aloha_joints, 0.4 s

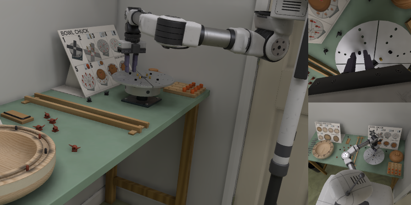R joints -47 94 88 95 -94 -91 166, 779 -5 128, 0 0 -100, -56 -83 0, 23. Torso joints 672. Base. Camera 92 1239 468, 39 -86 -32, -90 -44 8
[-0.818, 1.649, 1.544, 1.654, -1.647, -1.591, 2.899, 0.20, 0.672, 0.000, 0.000, 0.000]

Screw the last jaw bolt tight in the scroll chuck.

[-0.819, 1.649, 1.560, 1.655, -1.645, -1.577, 2.681, 0.22, 0.677, 0.000, 0.000, 0.000]
